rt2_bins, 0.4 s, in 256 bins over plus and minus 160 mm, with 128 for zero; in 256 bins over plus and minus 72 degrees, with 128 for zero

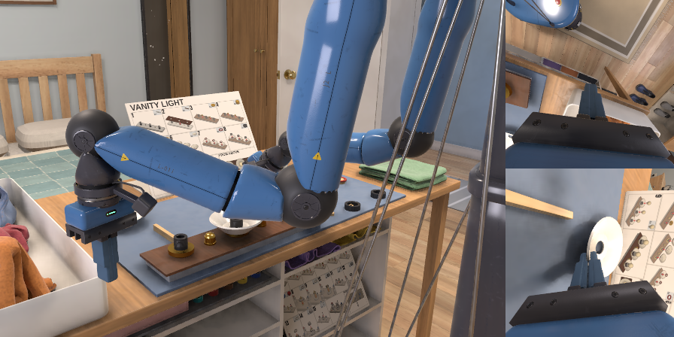R 598 -189 841, 70 13 -70, 69 12 72, 5. L 370 420 929, 0 0 -100, 0 100 0, 0. Base. Camera -226 811 1319, 58 -75 -31, -79 -61 0

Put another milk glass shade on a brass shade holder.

0 65 145 151 127 128 132 254 128 128 128 128 128 128 255 128 128 128
